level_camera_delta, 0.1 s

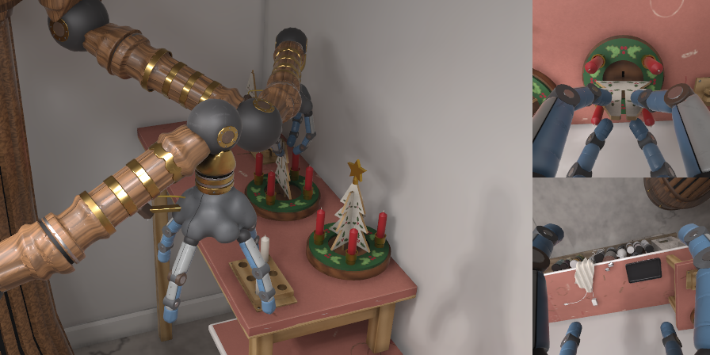R -60 804 1025, 0 100 0, 57 0 82, 195, tips 0 -110 179, 109 0 179, 0 109 179, -109 0 179. L 84 973 1812, 0 100 -1, -90 0 44, 44, tips 0 32 179, 32 0 178, 0 -32 178, -31 0 178. Base. Camera 1147, 2 51 86, 100 -3 0

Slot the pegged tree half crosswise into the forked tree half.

R500500500500500500500 L500497500500500500501t500501500i500500500m500500500r500500501 B500500500
